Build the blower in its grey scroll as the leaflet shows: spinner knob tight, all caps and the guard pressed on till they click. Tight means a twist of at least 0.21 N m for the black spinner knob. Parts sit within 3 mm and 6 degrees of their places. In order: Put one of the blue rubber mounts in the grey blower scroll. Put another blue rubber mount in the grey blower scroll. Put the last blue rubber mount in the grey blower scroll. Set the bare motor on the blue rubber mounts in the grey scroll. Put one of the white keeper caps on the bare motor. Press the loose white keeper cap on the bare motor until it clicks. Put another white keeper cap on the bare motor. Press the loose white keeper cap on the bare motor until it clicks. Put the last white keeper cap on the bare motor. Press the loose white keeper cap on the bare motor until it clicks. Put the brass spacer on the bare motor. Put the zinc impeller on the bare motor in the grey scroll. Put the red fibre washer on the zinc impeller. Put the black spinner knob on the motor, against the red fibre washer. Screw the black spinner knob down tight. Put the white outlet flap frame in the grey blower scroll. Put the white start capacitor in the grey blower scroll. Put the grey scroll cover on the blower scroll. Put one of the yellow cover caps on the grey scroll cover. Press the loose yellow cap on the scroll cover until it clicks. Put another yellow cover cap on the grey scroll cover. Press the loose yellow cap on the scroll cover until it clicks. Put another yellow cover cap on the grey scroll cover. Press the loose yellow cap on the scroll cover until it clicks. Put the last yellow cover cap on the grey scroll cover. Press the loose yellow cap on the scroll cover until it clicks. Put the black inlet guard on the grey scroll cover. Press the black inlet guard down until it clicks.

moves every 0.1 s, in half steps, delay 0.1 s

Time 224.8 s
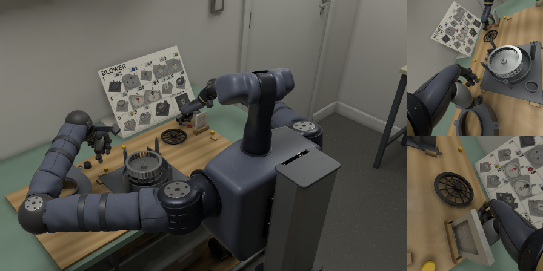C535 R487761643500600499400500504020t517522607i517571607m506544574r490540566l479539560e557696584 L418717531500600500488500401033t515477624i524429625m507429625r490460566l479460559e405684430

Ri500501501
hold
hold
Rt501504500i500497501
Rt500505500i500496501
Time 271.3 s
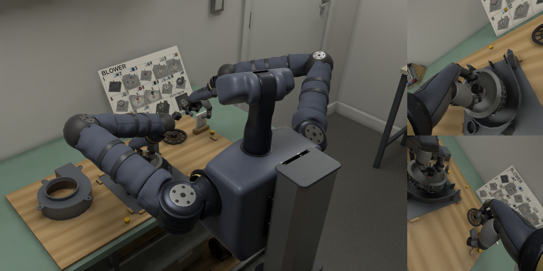C535 R496717592500600500404500529018t517523606i517570608m506543574r490540566l479539560e598654579 L449735550500600499581500442022t516472624i524435625m507435624r490460562l479461556e421658480

L498500500500594500500r500500497l500500498e459502424
L499500498500594498500l500500498
L499500498500592498500t499491498m500504499r500499497l500499498e476500440
L498500500500582498500
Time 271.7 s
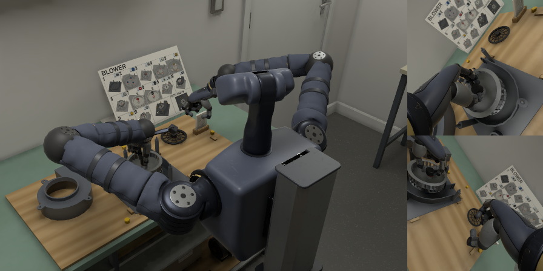C535 R496717592500600500404500529018t517523606i517570608m506543574r490540566l479539560e598654579 L449735550500600499525499403021t516471624i524435625m507434624r490460559l479460553e413659465

L500500500500572500500
L500500500500564500500i499505499r500499498l500499499
L500498502502562499500e486538488
L498498501502562499500e482564489
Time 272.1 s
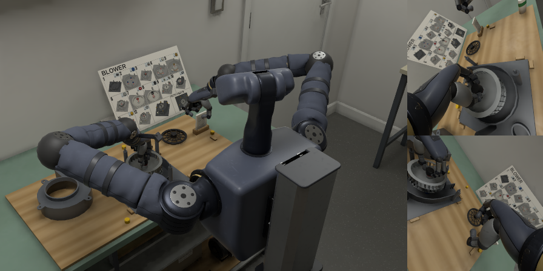C535 R496717592500600500404500529018t517523606i517570608m506543574r490540566l479539560e598654579 L449735550499600499473499404021t516471624i524435625m507434624r490459557l478459552e411659459

L498498500500566498500r500498499l500499499
L498500500500572500500
L500500500500582500500
L500498500500590500500
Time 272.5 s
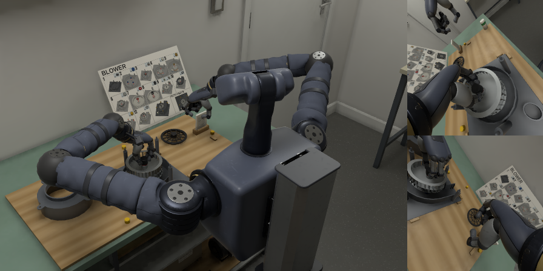C535 R496717592500600500404500529018t517523606i517570608m506543574r490540566l479539560e598654579 L449735550499600500429500429021t516471624i524435625m507434625r490457556l478458551e409672459

L500500500500596500500e526532568
L500500500500598502500
L500498500500598502500
L500500500498596500500e552504587
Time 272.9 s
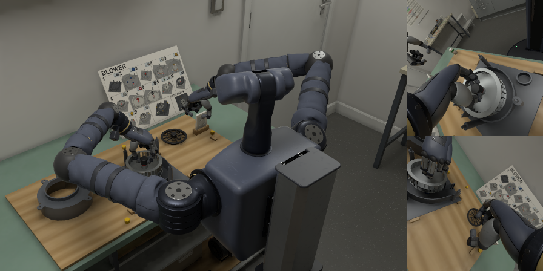C535 R496717592500600500404500529018t517523606i517570608m506543574r490540566l479539560e598653579 L449735550500600501400500502021t516471624i524435625m507434625r490457556l478458551e416681477

L500500500500596502500e558488582
L500498500500592502500
L500498500500582502500e554490563
L500500498500570502500
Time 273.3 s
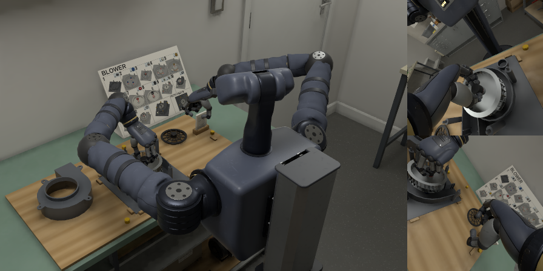C535 R496717593500600500404500529018t517523606i517570608m506543574r490540566l479539560e598654579 L449735550501600501423500564021t515472624i524436625m507435625r490457556l478458551e428680492

L500498498499554504500
L500498500499538504500
L500500500
hold
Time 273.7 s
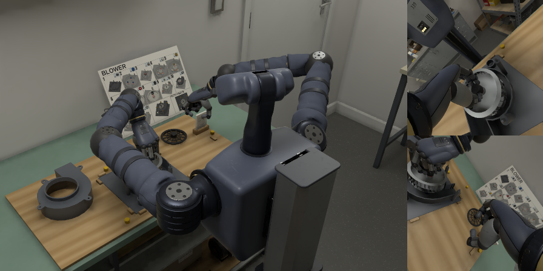C535 R496717592500600500404500529018t517523606i517570608m506543574r490540566l479539560e598654579 L449735550500600500444500583021t515472624i524436625m507435625r490457556l478458551e432679496

hold
L500498500500498500500t500494499i500502500m500502500
L500498500500494500500t500499500i500501500m500501500
L500500500500484500500t500501500i500499500m500499500
L500500500502474500500t500503500i500498500m500498500
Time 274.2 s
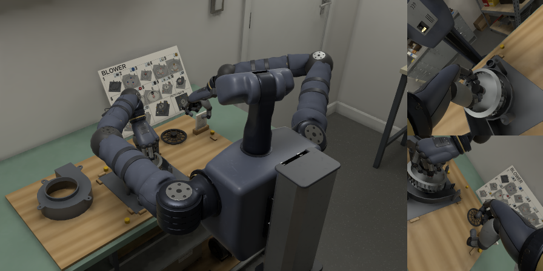C535 R496717592500600500404500529018t517523606i517570608m506543574r490540566l479539560e598654579 L449735550500600500443500582022t515472624i524435625m507434625r490457556l478458551e432679497

L500500500502460500500t500504500i500496500m500496500e477498478
L500500500500446500500t500506500i500493500m500494500r500501501l500501501
L499500498500432500500t500509500i500490500m500490500r500501502
Re500500498 L499500498500420500500t500508500i500491500r500502506l501502505e449500440
